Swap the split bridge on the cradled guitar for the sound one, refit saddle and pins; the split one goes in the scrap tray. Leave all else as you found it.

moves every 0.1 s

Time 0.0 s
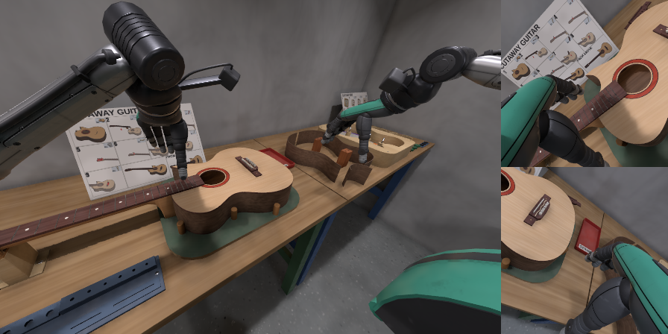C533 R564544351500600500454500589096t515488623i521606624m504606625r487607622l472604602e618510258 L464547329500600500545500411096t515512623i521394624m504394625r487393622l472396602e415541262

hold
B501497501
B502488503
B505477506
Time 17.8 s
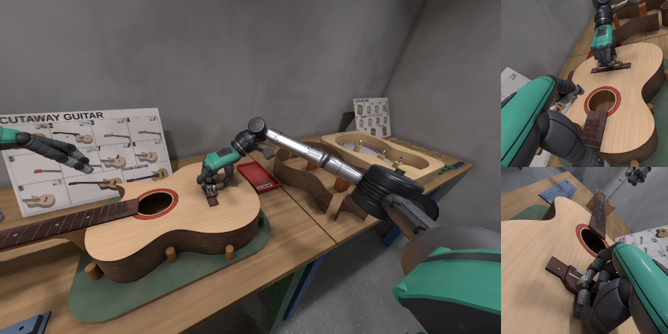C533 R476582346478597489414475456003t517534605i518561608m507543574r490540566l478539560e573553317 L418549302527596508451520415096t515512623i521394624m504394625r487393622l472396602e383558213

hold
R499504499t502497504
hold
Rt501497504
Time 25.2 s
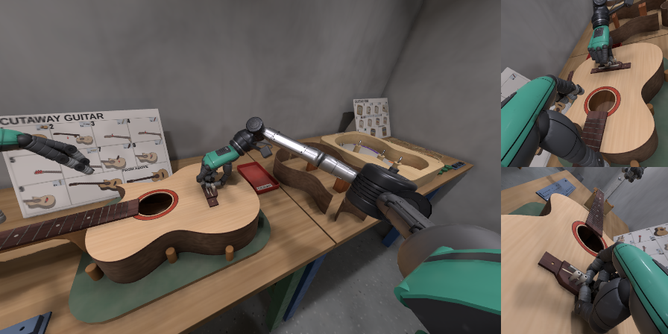C533 R475582349478597489414475456000t517539605i518559608m506543574r490540566l479539559e570553318 L418549303527596508451520415096t515512623i521394624m504394625r487393622l472396602e383558213

Rt502512493i503485491l501500497
Rt502513493m500500497r500500497l501501497
Rm500500497r500500497l501501497
R499502499i502486492m500500497r500500497
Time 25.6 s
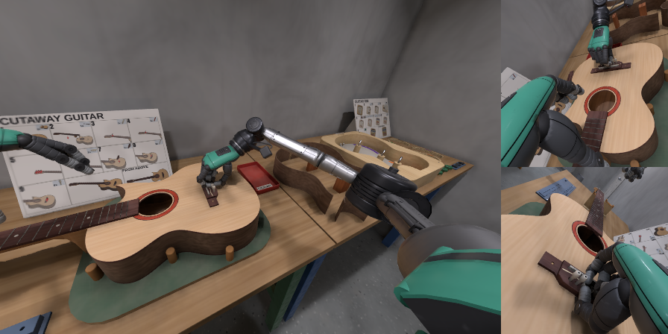C533 R475583349478597489414475456000t518539604i519558607m506543570r490540562l479540556e570553318 L418549303527596508451520415096t515512623i521394624m504394625r487393622l472396602e383558213

R499501499m500500497r500500497l500500498
R499499499t502514492i502486492m501500497r500500497l500500498
R500498498
R500495498m500500497r500501498l500501498
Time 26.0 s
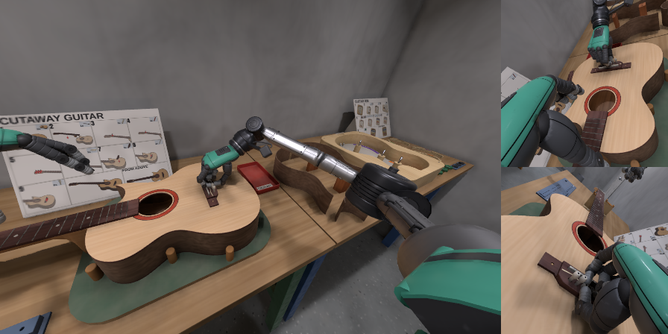C533 R475582349478597489414476456000t517539605i518557607m507543566r490540559l479540553e570553318 L418550302527596508451520415096t515512623i521394624m504394625r487393622l472396602e383558213

R499493499
R499491499t503516491i503485491m500501498r500501499
R500490499i503485490r499501499l500501499
Rt503517490m500501499
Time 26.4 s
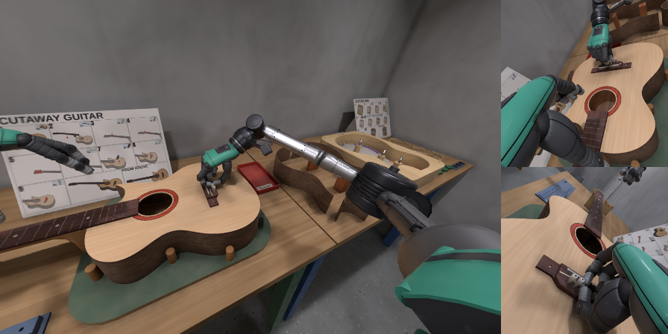C533 R475580349478597489414476456000t517539606i519556609m507544564r490541557l479541552e571552318 L418549302527596507451520415096t515512623i521394624m504394625r487393622l472396602e383558213

Rt503517489i503485489r500501499
hold
hold
R499499500r499501499
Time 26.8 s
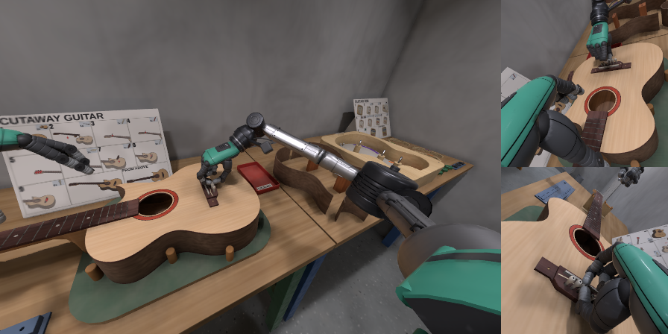C533 R475579349478597489414475456000t517539606i518557609m506545563r490542556l479542551e570552318 L418550303527596508451520415096t515512623i521394624m504394625r487393622l472396602e383558213

hold
R500499499
R500499499
hold
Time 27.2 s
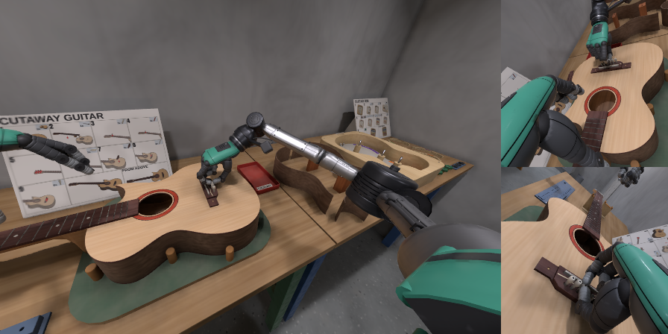C533 R475579349478597489414476456000t517539606i518557609m506545563r489543556l478542551e570552318 L418550302527596508451520415096t515512623i521394624m504394625r487393622l472396602e383558213

hold
Rt502509495i502491495
Rt499500500i500499500
Rt500499500i500501500
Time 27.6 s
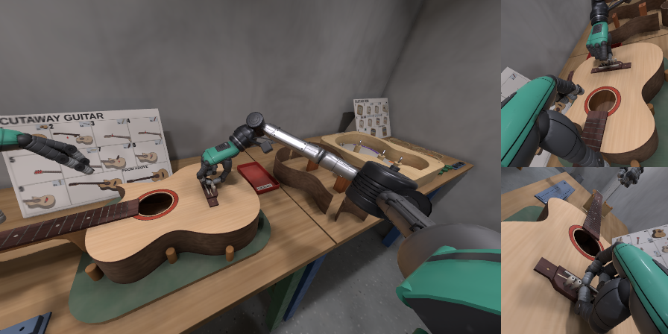C533 R475579349478597489414475456000t517538607i519556609m506545563r489543556l478542551e570552318 L418550303527596508451520415096t515512623i521394624m504394625r487393622l472396602e383558213

Rt500498500i499502500
Rt500498500i499503500
Rt500497500i499503500
Ri500503500m500500502r500499501l500499501
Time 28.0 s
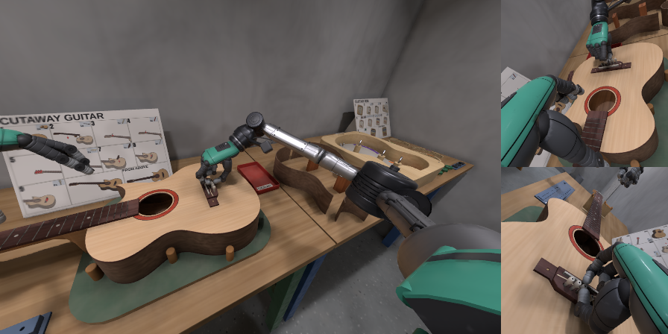C533 R475579349478597489414475456002t517536607i518560609m506545563r489543556l478542551e570552318 L418550303527596508451520415096t515512623i521394624m504394625r487393622l472396602e383558213

Rt500498500i500502499m500499506r500499502
Ri500500499m500500506r500498506l500498505
Rm500500506r500499505l500499504
R499500501m500500502l501498504
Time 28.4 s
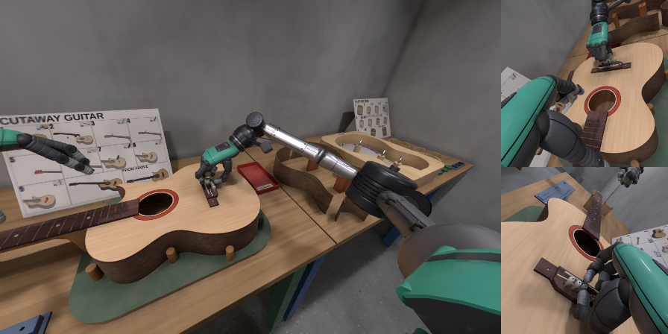C533 R475579349478597489414476456004t517534607i518561608m506544569r490541560l478540554e570552318 L418550303527596508451520415096t515512623i521394624m504394625r487393622l472396602e383558213

R498501504m500500502r500500502l501499503
R497502505m500500502r500500502
R497505505r500500502
R497507504500499500500m500500502r500500502l500500502
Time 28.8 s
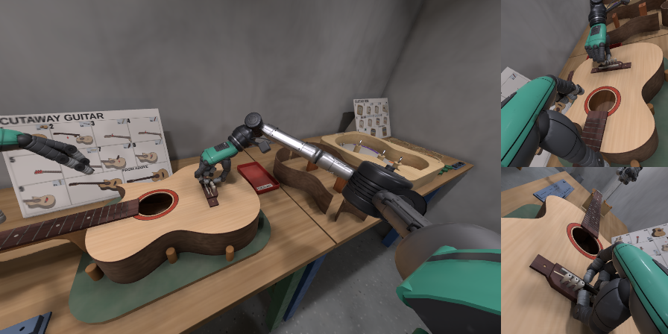C533 R474580350478597489414475456004t517534607i518561608m506544572r490540563l479539558e568552319 L418550303527596508451520415096t515512623i521394624m504394625r487393622l472396602e383558213

R499508502m500500502r500500502
R500506500500500500500r500500502
R501505500
R500506500t501499500
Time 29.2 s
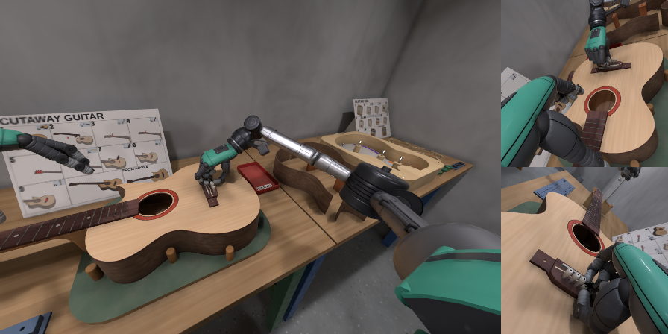C533 R473582351478597489414475456003t517534606i518561608m506544574r490540566l478539560e567553319 L418550303527596508451520415096t515512623i521394624m504394625r487393622l472396602e383558213

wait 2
Rt501498501
hold
Rt500504501i500496501
Rt500504501
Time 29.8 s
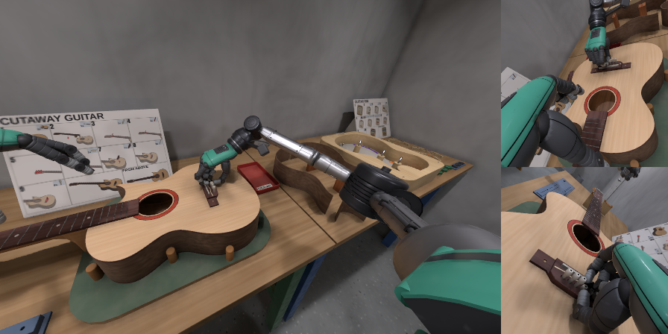C533 R473582351478597488414475456003t517534605i518560607m506544574r490540566l478539560e567553319 L418550303527596508451520415096t515512623i521394624m504394625r487393622l472396602e383558214

Ri500496501
Ri500500499
R499504499i500500499
Rt500501501
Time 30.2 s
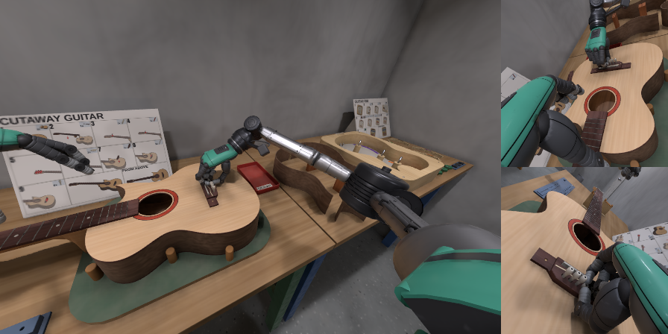C533 R474582351478597489414475456000t517538605i518559608m506544574r490540566l478539560e567553319 L418550303527596508451520415096t515512623i521394624m504394625r487393622l472396602e383558213

Rt501499501i501497499
Rt502505497i502491495m500500498r500500498l501501498
R499503499t502511494i503486492m500500497r500500497
R499501499t502514493i502485491m500500497l501501497
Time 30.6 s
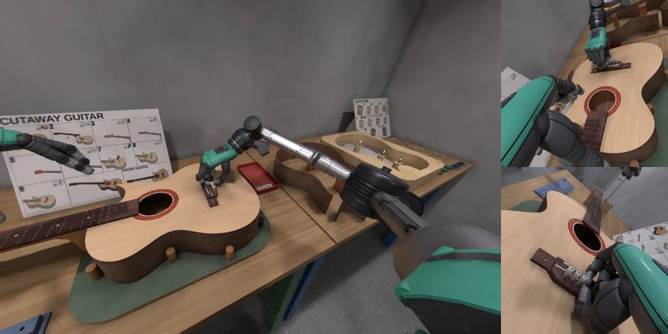C533 R474582351478597489414475456000t517537604i519557607m507544572r490541564l479539558e567553319 L418550303527596508451520415096t515512623i521394624m504394625r487393622l472396602e383558213

R499499499i503486492m500500497r500500497
R499498499t502515492i503485491m500500497r500500497l500500498
R499495499m500500497l500500498
R500492499t503515492i503485491m500500497r500500497l500500498
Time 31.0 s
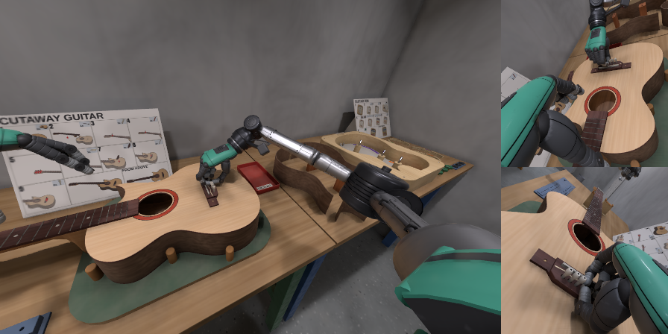C533 R474582351479597488414476456000t517538605i519555608m507544568r490540561l479540555e567553319 L418550302527596508451520415096t515512623i521394624m504394625r487393622l472396602e383558213

R500490499
R500490499t503517490i504484489m500500497r500501497l500501498
R500492499
R500493499t503518489i504483487m500500497r500501498l500501498
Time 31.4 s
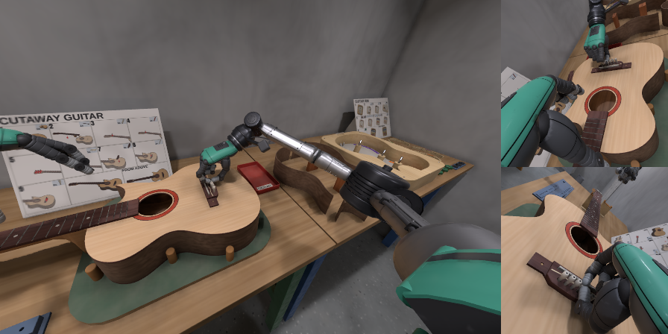C533 R474579351478597488414475456000t517539606i519554609m507544565r490541558l479541553e567552319 L418549302527596508451520415096t515512623i521394624m504394625r487393622l472396602e383558213

hold
R500498500
Rt502517489m500501499r500501499l500501499
R500498500
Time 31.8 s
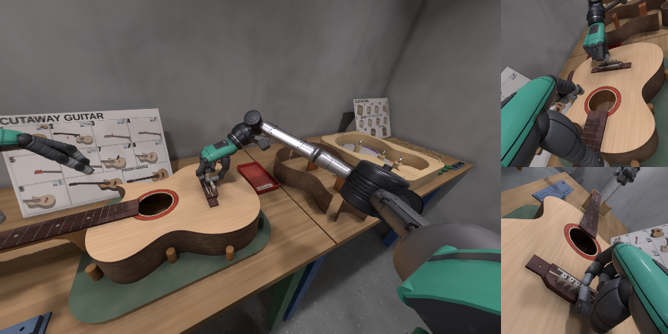C533 R474578351478597488414475456000t518539606i519555610m507544563r490542556l478541552e567552319 L418550302527596508451520415096t515512623i521394624m504394625r487393622l472396602e383558213

hold
R500498499
hold
hold
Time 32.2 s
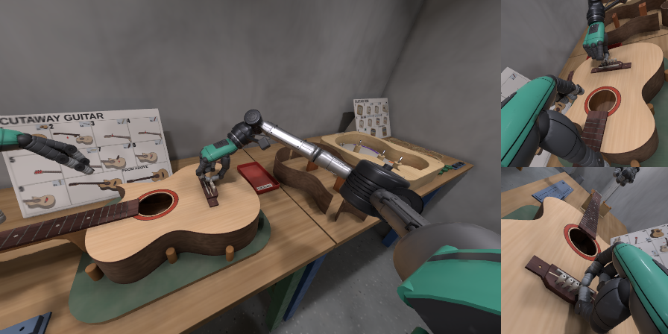C533 R474578351478597488414475456000t517539607i519554609m507545562r490542556l478542551e567552319 L418550303527596508451520415096t515512623i521394624m504394625r487393622l472396602e383558213

hold
R500502500t502515491i503486490r500501500
Rt501506497i501494497r500501500
Rt500499500i500501500r500499500
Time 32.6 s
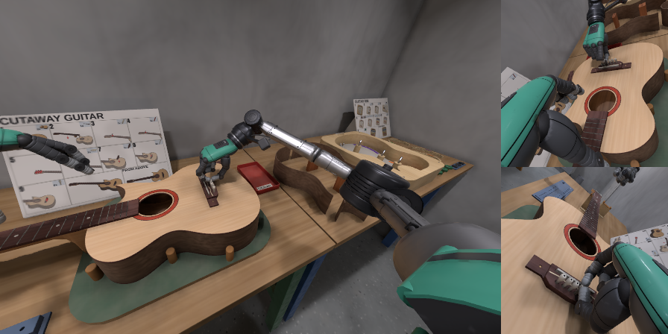C533 R474578351478597489414475456000t517538607i519555609m507545562r490543556l478542551e567552319 L418550303527596508451520415096t515512623i521394624m504394625r487393622l472396602e383558213

Rt500499500r500499500
Rt500498500i500502500
Rt500497500i500502500
Rt500494501i499506499m500500501r500500501l500500501
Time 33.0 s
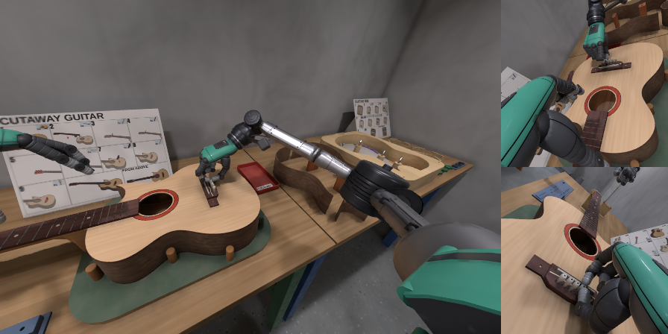C533 R474578351478597488414475456000t517536607i519557609m507545562r490542556l478542551e567552319 L418550303527596508451520415096t515512623i521394624m504394625r487393622l472396602e383558213

Rt500495500i499506499m500499505r500499504l501498503
Rt500499500i499503499m500498507r500499503l500499503
Rm500498508r500499506l500498505
Ri500499500m500500506
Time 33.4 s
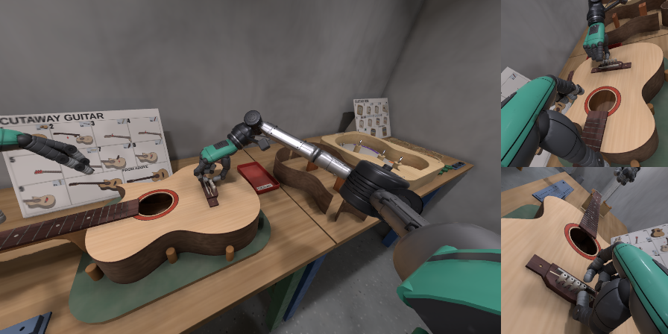C533 R474579351478597488414475456005t517533607i518562608m507543569r490541560l478540555e567552319 L418550303527596508451520415096t515512623i521394624m504394625r487393622l472396602e383558213

R499501502m500501504r500500504l500500503
R498502505m500500502r500500502l500500502
R498505506m499500502r500500502
R499506505r500500502
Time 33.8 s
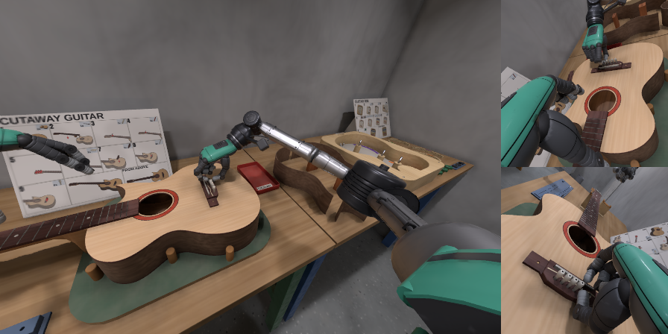C533 R473580353478597488414475456004t517534607i518561608m506543574r490541564l478540558e566552319 L418550303527596508451520415096t515512623i521394624m504394625r487393622l472396602e383558213

R499508503l501500501
R500507501
R500506500
R500505500
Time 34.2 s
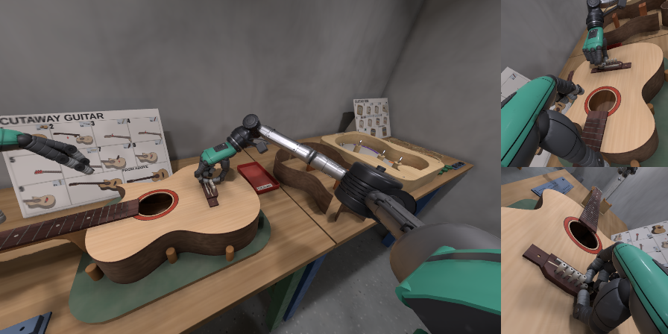C533 R473582354478597489414475456003t517534606i518561608m506543574r490541566l479539559e565553319 L418550303527596508451520415096t515512623i521394624m504394625r487393622l472396602e383558213

R500505500t501499500i500499500
hold
hold
Rt500504500i500495500
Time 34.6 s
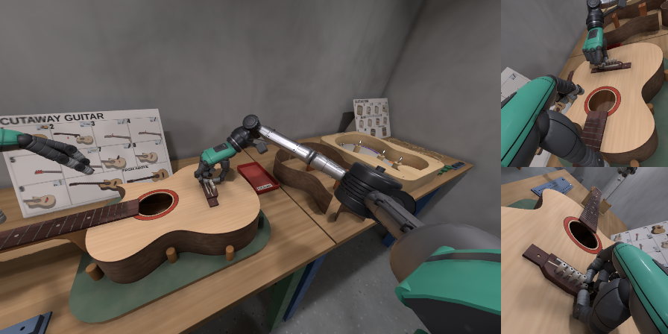C533 R473582354478597489414475456003t517534606i518561607m506543574r490541566l479539559e565553320 L418550303527596508451520415096t515512623i521394624m504394625r487393622l472396602e383558213

R501505500
hold
Rt500502501i500500499
Ri500500499
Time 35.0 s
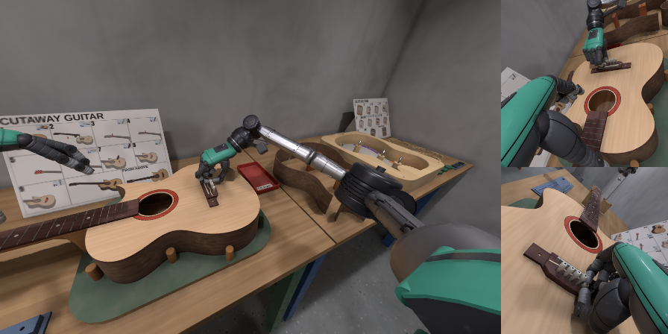C533 R473582354478597489414475456000t517537605i518559608m506543574r490541566l479540559e565553320 L418550303527596508451520415096t515512623i521394624m504394625r487393622l472396602e383558213

hold
Rt500502501
Ri500499500
Ri500499500
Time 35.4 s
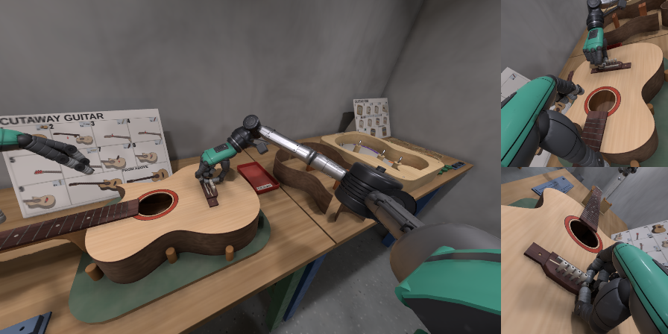C533 R473582354478597489414475456000t517538605i518560608m506543574r490541566l479540559e565553319 L418550303527596508451520415096t515512623i521394624m504394625r487393622l472396602e383558213

hold
Ri500499500
hold
Rt501498500i501498499
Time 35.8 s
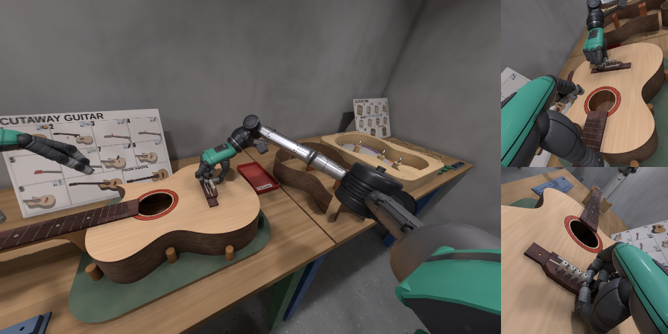C533 R473582354478597489414475456000t517538605i518560608m506543574r490541566l479540559e565553319 L418549303527596508451520415096t515512623i521394624m504394625r487393622l472396602e383558213

Rt501503498i501493496m500500498r500500498l500500499
Rt502509495i502488493m501500497r500500497l500500497
Rt502514492i503485491m501500497
Rt502513493m500500497r500500497l501500498
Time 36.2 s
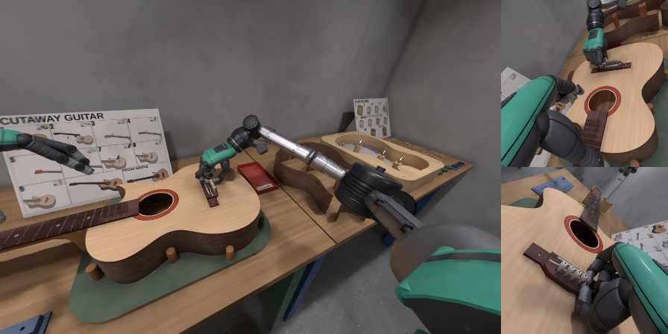C533 R473583354478597489414475456000t517539604i519558606m507543572r490541563l479540557e565553319 L418550303527596508451520415096t515512623i521394624m504394625r487393622l472396602e383558213

Rm500500497r500500497l501501498
Rm500500497l501501498
Rt502513493m500500497r500500497l500500498
R500502499i503486492m500500497l500500498
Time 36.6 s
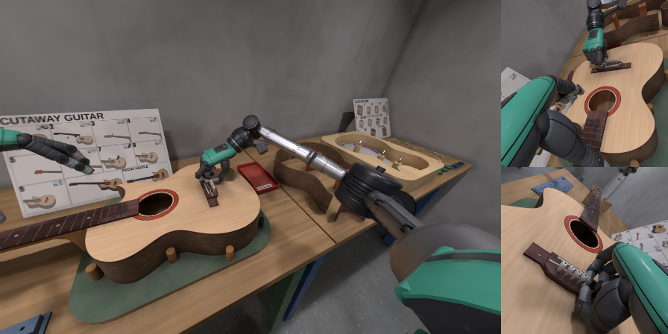C533 R473583354478597489414475456000t517539604i518558607m507543567r490541560l479540554e565553319 L418550303527596508451520415096t515512623i521394624m504394625r487393622l472396602e383558213

R500501499m500500497r500501497l500500498
R500499499
R500498500m500501498r499501498l500501498
R500495500
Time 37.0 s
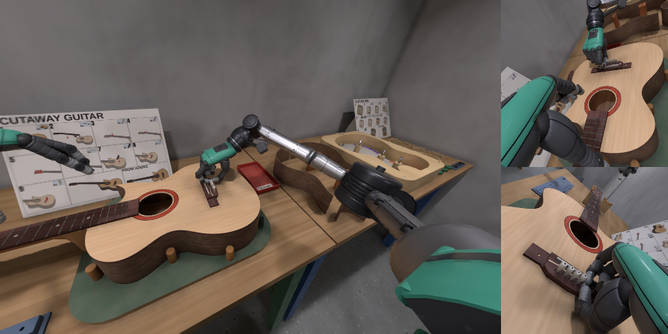C533 R473582354479597488414476456000t517539604i518557607m507544564r490542557l479541552e565553319 L418550302527596508451520415096t515512623i521394624m504394625r487393622l472396602e383558213

R500492499t502513493i503486492m500501498r499501499
R500490499t502511494i503489493m500501498r500501499l500501499
R500490499t502513493i503488492r500501499
R501492499t502514491i501486490
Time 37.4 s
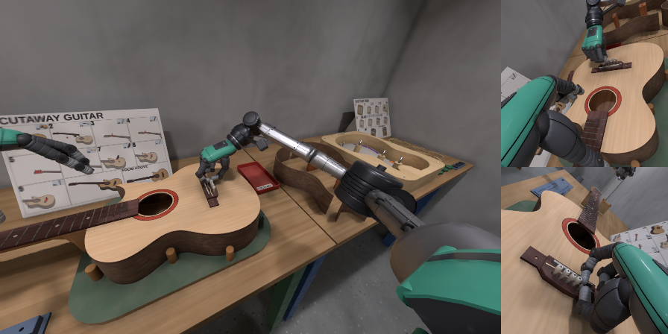C533 R473580353479597488414476456000t517539606i520557609m507545562r490543556l478542551e565553319 L418550302527596507451520415096t515512623i521394624m504394625r487393622l472396602e383558213

Rt503515490i499486489
hold
hold
Rt503514491i503486490
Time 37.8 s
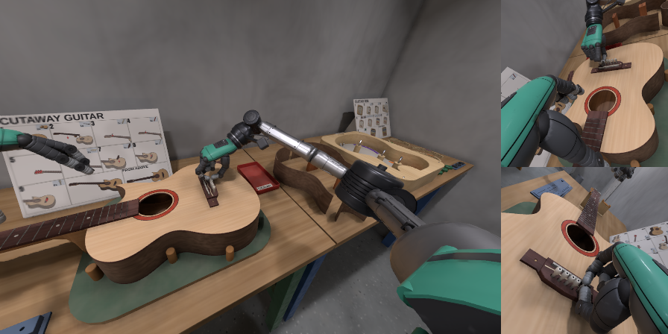C533 R473579354478597488414475456000t517539606i518557609m507545562r490543556l478542551e565552320 L418550303527596508451520415096t515512623i521394624m504394625r487393622l472396602e383558213

Rt502508496i502492495
Rt500501500i500499500
Rt499499500i499501500
Rt500498500i499502500
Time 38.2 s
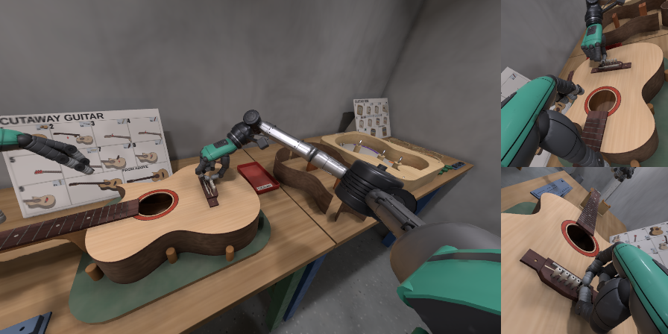C533 R473579354478597488414475456000t517538606i518558609m507545562r490543556l478542551e565552320 L418550303527596508451520415096t515512623i521394624m504394625r487393622l472396602e383558213

Rt500497500i499503500
Rt500497500i499503500m500500501r500500501
Rt500497500i500502499m500499505r500499502l500499501
Rm500499506r500498506l500498505
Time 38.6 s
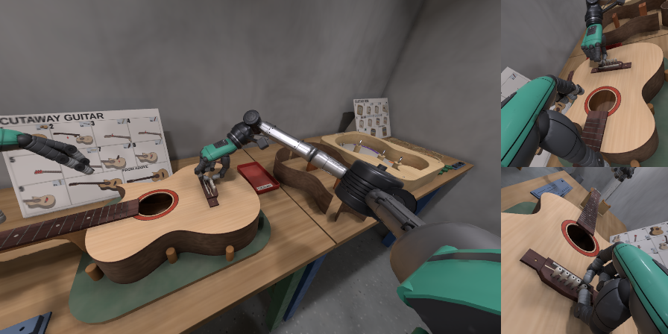C533 R473579354478597488414475456003t517535606i518561608m507544565r490542557l478541551e565552320 L418550303527596508451520415096t515512623i521394624m504394625r487393622l472396602e383558213

Rt501498500m500500506r500499504l501497505
Rm500500506l500498505
R499500501m500500505r500498503l500499504
R497501504m500499504r500498504l500501503
